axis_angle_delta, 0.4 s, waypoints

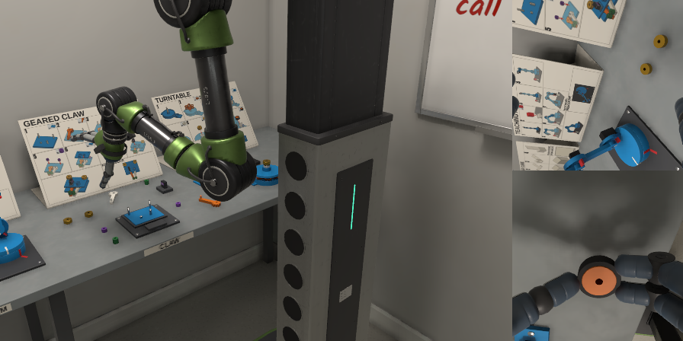R 344 -488 32, 0 0 -100, -97 -25 0, 25, tips 0 -22 129, 12 21 130, -12 20 131. L 464 340 222, 80 21 -56, -54 -14 -83, 126, tips 0 75 145, 12 -74 147, -12 -74 147. Base. Camera -733 751 692, 70 -59 -39, -65 -76 -1

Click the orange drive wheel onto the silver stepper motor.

right position: 5.0 11.4 5.4; rotation: 0.46 -0.88 0.09 0.3; gripper: 1.0; thumb: 0.0 0.3 -0.1; index: 0.0 -0.3 -0.1; middle: 0.0 -0.3 -0.1
left position: 0.0 0.0 0.0
base: 0.0 0.0 0.0
